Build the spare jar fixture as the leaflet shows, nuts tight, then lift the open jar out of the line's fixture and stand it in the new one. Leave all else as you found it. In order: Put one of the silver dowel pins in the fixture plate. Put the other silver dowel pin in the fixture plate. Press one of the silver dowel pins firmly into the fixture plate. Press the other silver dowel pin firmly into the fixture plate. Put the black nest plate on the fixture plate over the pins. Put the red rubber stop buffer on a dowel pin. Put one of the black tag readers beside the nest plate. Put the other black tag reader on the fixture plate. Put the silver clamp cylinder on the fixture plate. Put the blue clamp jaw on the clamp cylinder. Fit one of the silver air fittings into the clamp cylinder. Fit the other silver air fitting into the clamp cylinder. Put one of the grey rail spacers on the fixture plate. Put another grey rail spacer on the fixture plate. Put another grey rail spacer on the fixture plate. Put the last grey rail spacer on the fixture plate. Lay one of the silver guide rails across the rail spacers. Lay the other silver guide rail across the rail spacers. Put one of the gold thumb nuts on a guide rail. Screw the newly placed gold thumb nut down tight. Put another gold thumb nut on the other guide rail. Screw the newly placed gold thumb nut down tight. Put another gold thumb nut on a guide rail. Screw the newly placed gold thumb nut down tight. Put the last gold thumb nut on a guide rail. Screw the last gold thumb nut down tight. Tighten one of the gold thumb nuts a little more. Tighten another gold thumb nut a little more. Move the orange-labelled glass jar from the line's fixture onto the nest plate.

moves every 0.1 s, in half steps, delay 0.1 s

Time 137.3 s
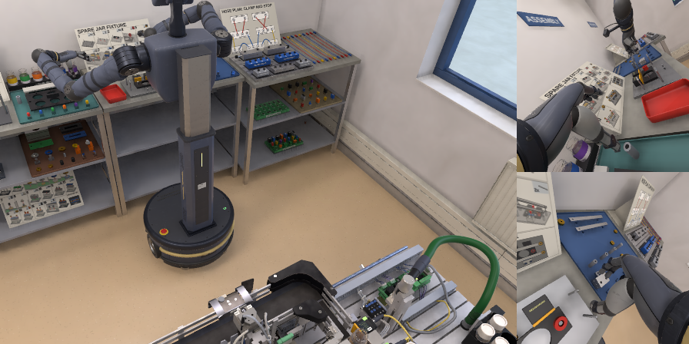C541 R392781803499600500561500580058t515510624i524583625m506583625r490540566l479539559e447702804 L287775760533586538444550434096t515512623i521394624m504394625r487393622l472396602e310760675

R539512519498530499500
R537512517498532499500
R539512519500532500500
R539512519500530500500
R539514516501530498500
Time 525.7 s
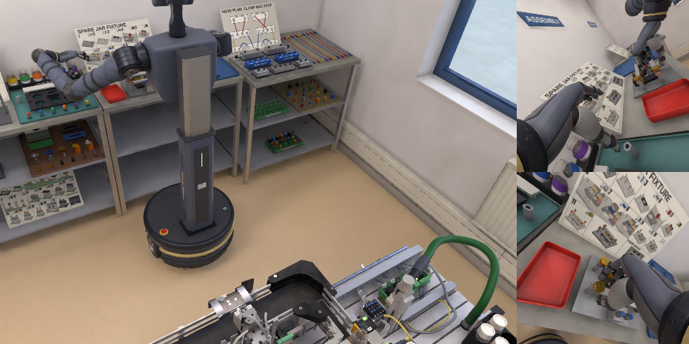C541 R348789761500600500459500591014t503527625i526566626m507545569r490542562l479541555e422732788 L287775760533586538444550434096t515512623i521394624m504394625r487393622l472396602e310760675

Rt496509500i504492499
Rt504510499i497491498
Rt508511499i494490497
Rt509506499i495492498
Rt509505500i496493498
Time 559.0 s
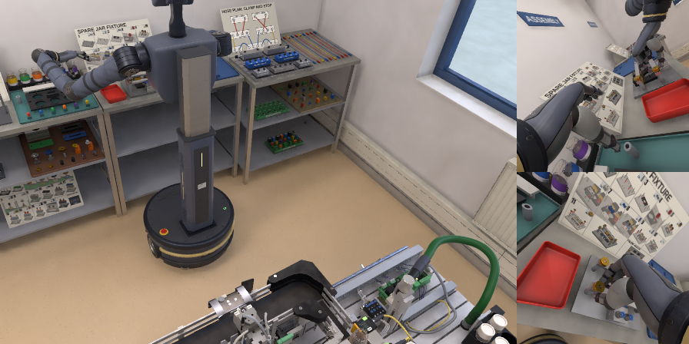C541 R348789762500600500459500591010t515529624i515563626m506545563r490543556l478542551e422732789 L287775760533586538444550434096t515512623i521394624m504394625r487393622l472396602e310760675

R501500498500520500500
R500500500500528500500
R500498500500530500500
R501498498500530500500
R503500500500530500500
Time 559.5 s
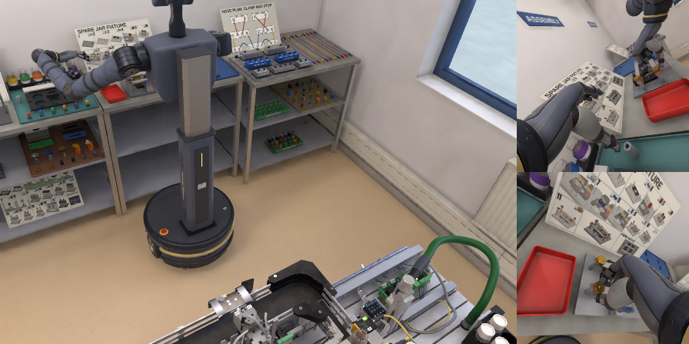C541 R348789762500600500479500598010t513528624i515563626m506545563r490543556l478542551e418734784 L287775760533586538444550434096t515512623i521394624m504394625r487393622l472396602e310760675

R500500500500500500500t505512496
R501498498
R503498500t507513497
hold
hold
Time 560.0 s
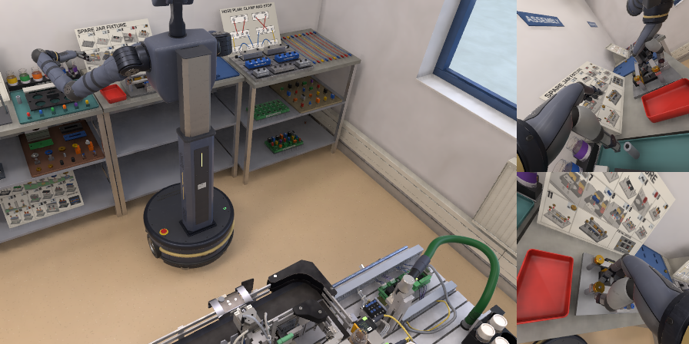C541 R348789762500600500482500598011t513528624i516563626m506545563r490543556l478542551e417734784 L287775760533586538444550434096t515512623i521394624m504394625r487393622l472396602e310760675

Rt506513497i502488496
Rt503506499i501494499
Rt500499500i499500500
Rt500498500i499501500
R500500500t500497500i499502500
Rt500497500i500502500
hold
Rt500500499
Rt501502500i500502499m500501503r500500503l500500503
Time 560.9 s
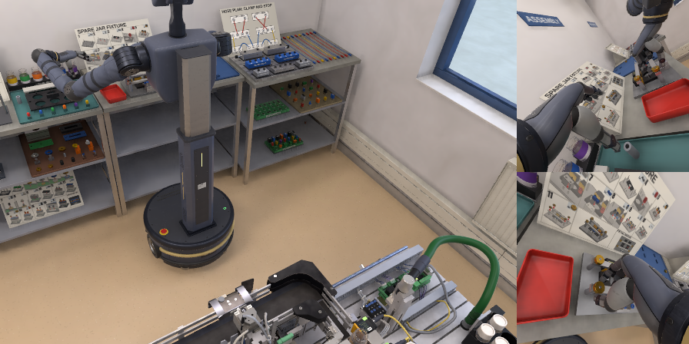C541 R348789762500600500482500598016t513524624i515567626m506545563r490543556l478542551e417734784 L287775760533586538444550434096t515512623i521394624m504394625r487393622l472396602e310760675

Rt502502500i500501499m500498507r500499504l500499503
Rm500498508r500498507l501497504
Rm500500505r500499504l501498505
Rm500501504r500500503
Rm500500502r500500502
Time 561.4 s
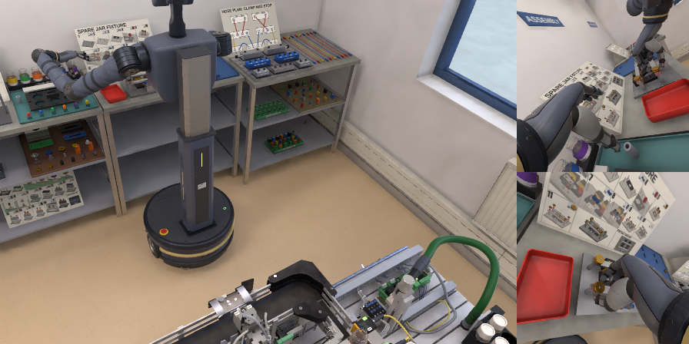C541 R348789762500600500482500598015t514526624i515568625m506544571r490541563l479539557e417734784 L287775760533586538444550434096t515512623i521394624m504394625r487393622l472396602e310760675

Rm500500502
Rl500500501
Rm500500501r500499501
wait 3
R500500500500498500500
hold
R503500500500498500500
R503500500500498500500
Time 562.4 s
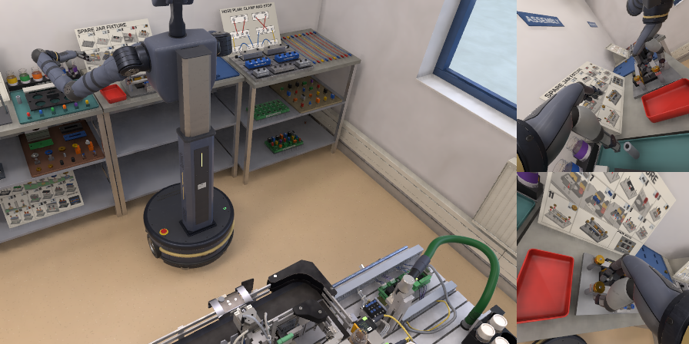C541 R348789762500600500481500598015t514526624i515568625m506543573r490540565l479539559e418734785 L287775760533586538444550434096t515512623i521394624m504394625r487393622l472396602e310760675

hold
Rm500500501r500500501
Rl500500501
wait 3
Rt501505500i500495500
hold
Rt501502500i500495500
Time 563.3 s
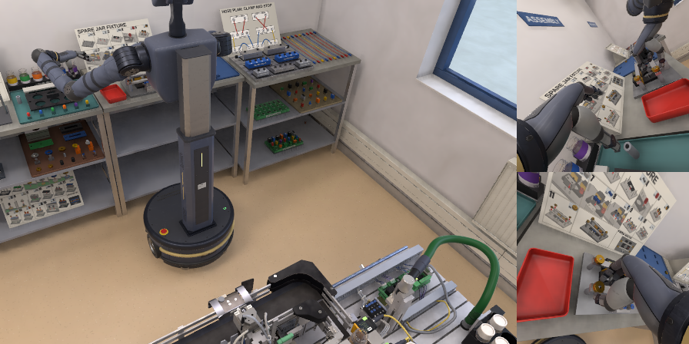C541 R348789762500600500480500598012t515528625i515566626m506543574r490540566l479539560e418734785 L287775760533586538444550434096t515512623i521394624m504394625r487393622l472396602e310760675

Rt500502499i500497499
Rt501507498i501493498m500501499r500500499l500500499
Rt501512497i502488496m500500497r500500497l501500497
Rt502513496i502487496
Rm500500497r500500497
Rt502513497m500500497r500500497l500500497
Rm500500497
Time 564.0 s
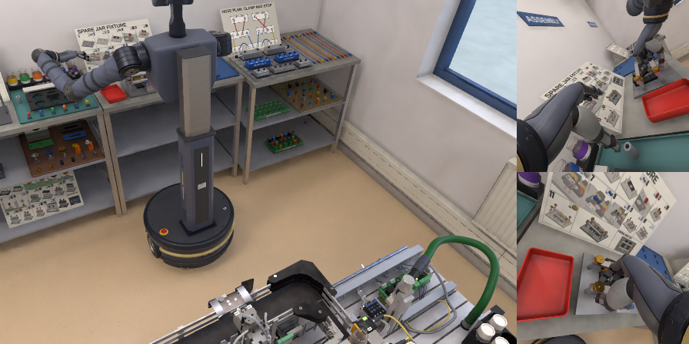C541 R348789762500600500480500598010t515528624i515564625m506544570r490540562l479539556e418734785 L287775760533586538444550434096t515512623i521394624m504394625r487393622l472396602e310760675

Rm500500497r500500497
Rm500500497r500500497l500501498
hold
Rm500500497r500501498l500501498
hold
hold
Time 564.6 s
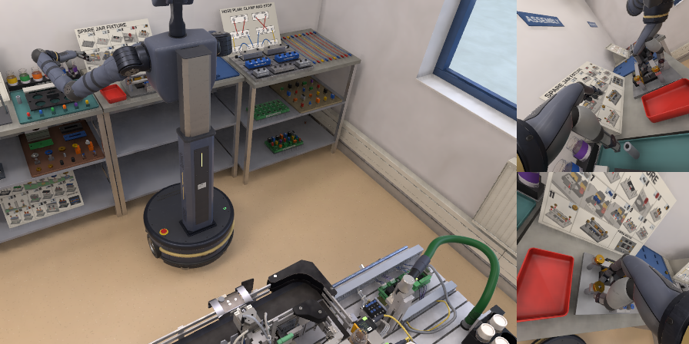C541 R348789762500600500480500598010t515529624i515564625m507544565r491540558l479540553e418734785 L287775760533586538444550434096t515512623i521394624m504394625r487393622l472396602e310760675

Rm500501498r499501499l500501499
hold
hold
Rr500501499l500501499
hold
hold
hold
Rt501509498i501492498r500501500
Rt500503499i500498499r500501500
Rt500499500i500501500r500499500
Rt500498500i500502500r500499500
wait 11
R500500500500498500500
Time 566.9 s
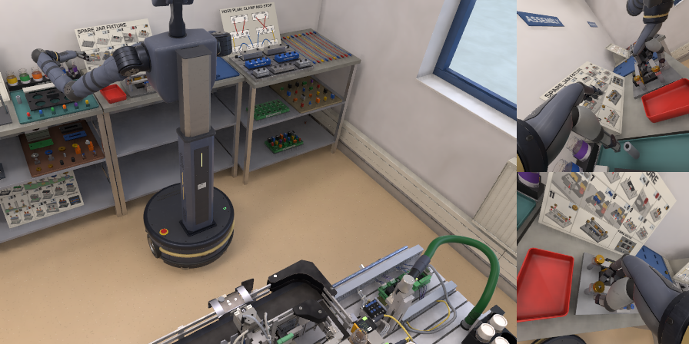C541 R348789762500600500480500598014t514526624i515566625m507545563r490542556l478542551e418734785 L287775760533586538444550434096t515512623i521394624m504394625r487393622l472396602e310760675

hold
R502500501500498500500
hold
hold
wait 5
Rt501505500i500496500m500499512r500499510l501497509
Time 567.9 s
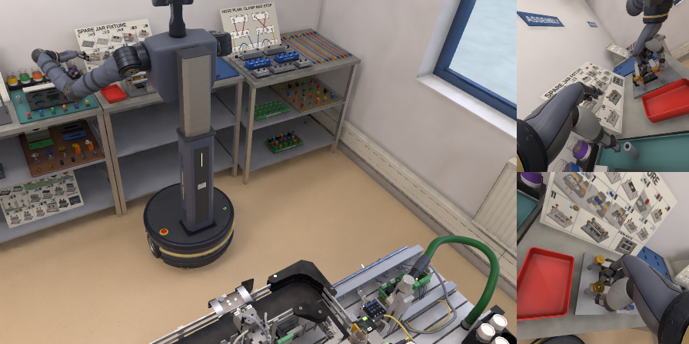C541 R348789762500600500479500598014t514526624i515566625m507545563r490542556l478542551e418734785 L287775760533586538444550434096t515512623i521394624m504394625r487393622l472396602e310760675

hold
Rt500501500i500496500
R500500500t500504499m499501503
Rt501508498i501493498m500500498r500500499l500500499
Rt502514496i502488496m500500497r500500497l500500497
Rm500500497l501500497
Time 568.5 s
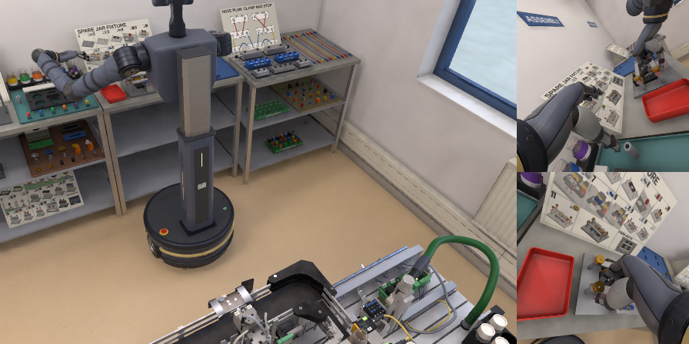C541 R348789762500600500479500598011t514528624i515564625m507544573r490541565l479539558e418734785 L287775760533586538444550434096t515512623i521394624m504394625r487393622l472396602e310760675

Rt502514496i502488496m500500497r500500497
Rm500500497r500500497l501501497
Rm500500497
Rm500500497r500500497
Rm500500497r500500497l500500498
hold
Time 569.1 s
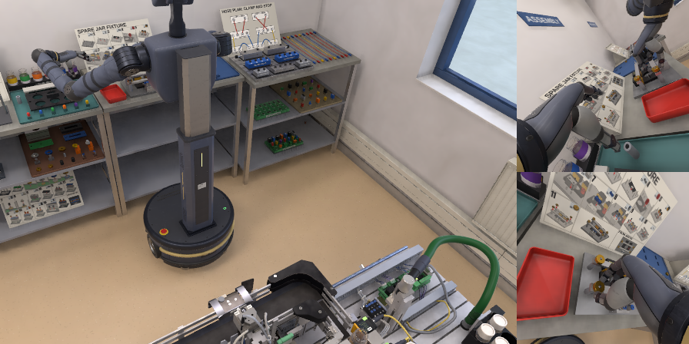C541 R348789762500600500479500598010t515529624i516564625m507544568r490541560l480540554e418734785 L287775760533586538444550434096t515512623i521394624m504394625r487393622l472396602e310760675

Rm500500497r500501497l500500498
hold
hold
Rm500501498r499501499l500501499
hold
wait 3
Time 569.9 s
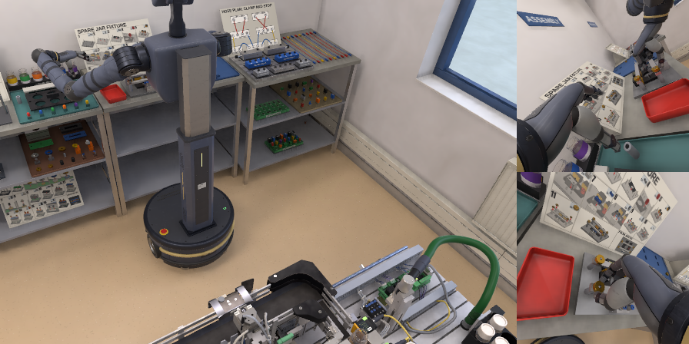C541 R348789762500600500479500598011t515529624i516564625m507545563r490543556l478542551e418734785 L287775760533586538444550434096t515512623i521394624m504394625r487393622l472396602e310760675

Rr500501499l500501500
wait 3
R500498500500508500500
R500498500500516500500
R498500499500518500500
R498500499500518500500
R500498500500520500500
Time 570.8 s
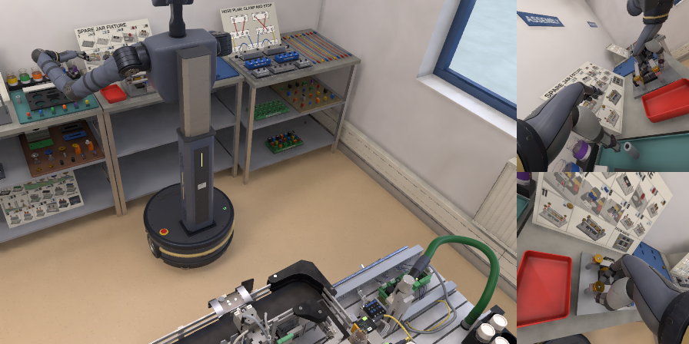C541 R348789762500600500490500599011t513529624i516564625m507545563r490543556l478542551e416735783 L287775760533586538444550434096t515512623i521394624m504394625r487393622l472396602e310760675

R500498500500520500500
R500500500500518500500
R500500500500518500500
R500498500500518500500t506514497
R500498500500514500500
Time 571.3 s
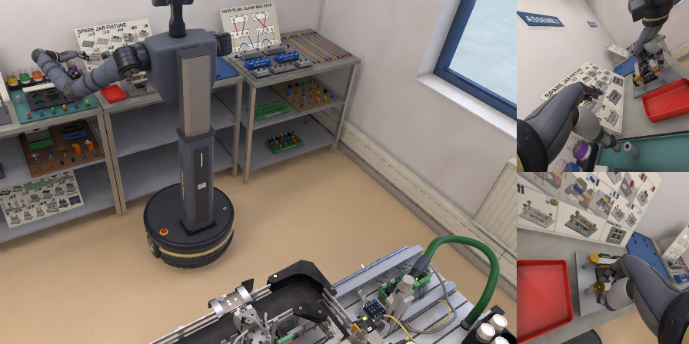C541 R348789762500600500508500600010t511529624i516563625m507545563r490543556l478542551e413736779 L287775760533586538444550434096t515512623i521394624m504394625r487393622l472396602e310760675

R500500500500508500500
R500500500500506500500
R500500500500508500500t508514497
R500500500500508500500
R500500500500506500500
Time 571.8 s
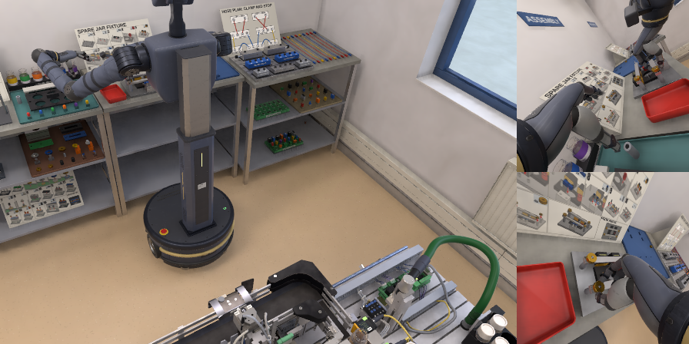C541 R348789762500600500516500599010t511529624i516563625m507545563r490543556l478542551e413737778 L287775760533586538444550434096t515512623i521394624m504394625r487393622l472396602e310760675

R500500500500500500500
hold
hold
Rt509514496i501489497
hold
Rt508513497i501490498
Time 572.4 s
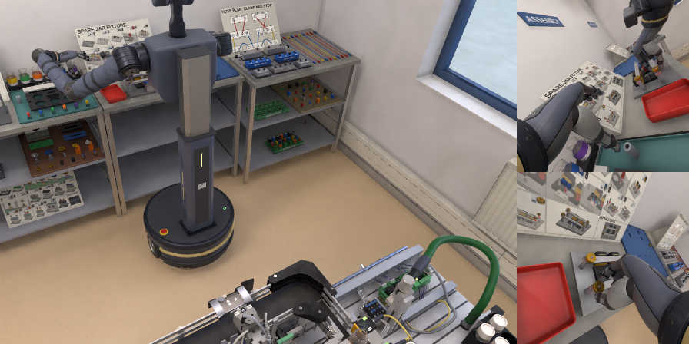C541 R348789762500600500516500599010t513529624i516564625m507545563r490543556l478542551e413736778 L287775760533586538444550434096t515512623i521394624m504394625r487393622l472396602e310760675

Rt502506499i500495499
Rt497500500i500500499
Rt497498500i500501500
Ri500502500
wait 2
Ri500499500
